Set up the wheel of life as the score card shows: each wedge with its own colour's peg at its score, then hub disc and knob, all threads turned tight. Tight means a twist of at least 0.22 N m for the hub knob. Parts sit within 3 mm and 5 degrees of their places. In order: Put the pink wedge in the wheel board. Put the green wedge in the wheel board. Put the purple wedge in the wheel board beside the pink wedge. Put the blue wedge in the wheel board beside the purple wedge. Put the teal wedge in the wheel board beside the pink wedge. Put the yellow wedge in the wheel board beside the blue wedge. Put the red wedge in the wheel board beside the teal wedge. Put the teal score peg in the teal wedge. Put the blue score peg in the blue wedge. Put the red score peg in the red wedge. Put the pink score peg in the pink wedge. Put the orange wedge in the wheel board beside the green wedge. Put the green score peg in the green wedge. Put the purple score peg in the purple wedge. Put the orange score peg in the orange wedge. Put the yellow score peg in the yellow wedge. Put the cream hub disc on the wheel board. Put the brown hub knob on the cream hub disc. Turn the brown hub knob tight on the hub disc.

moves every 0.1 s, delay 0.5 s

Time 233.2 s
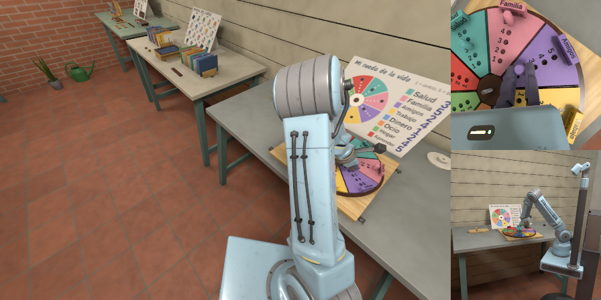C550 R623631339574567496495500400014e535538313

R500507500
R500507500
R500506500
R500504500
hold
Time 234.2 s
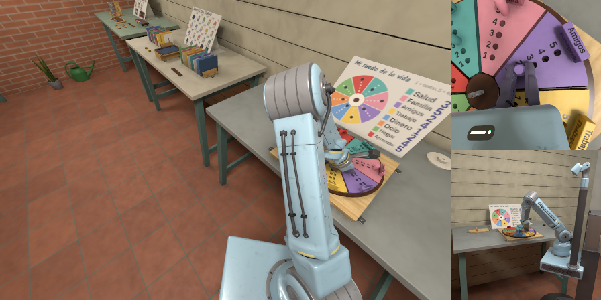C550 R622638339574567496494500400014e532544319

hold
R500492500
R500477499
R499464501
R498457505500499500500
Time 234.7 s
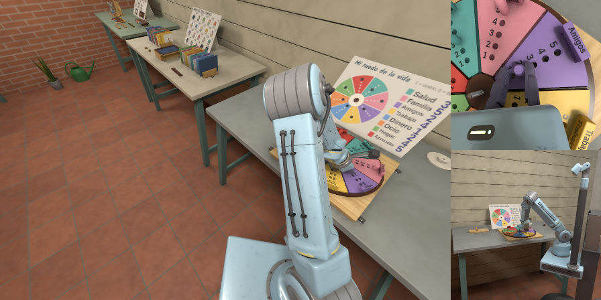C550 R622638339574567496494500400027e532544319

R496464518499496499500
R492481537499492498500
R488496551500488497500
R487500554501486497500
R486500554501485497500
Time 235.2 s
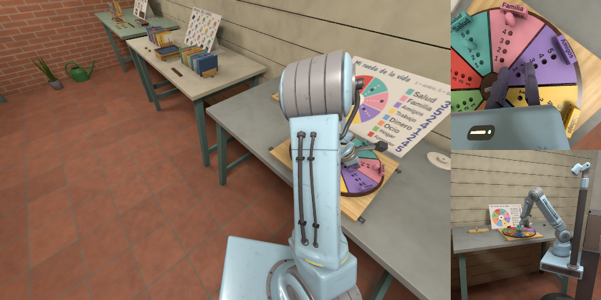C550 R622627339574567496495500400027e536536310

R486501555501484497500
R486501555501482496500
R487500554501481496500e490517518
R486501554502481496500
R486501555502480496500
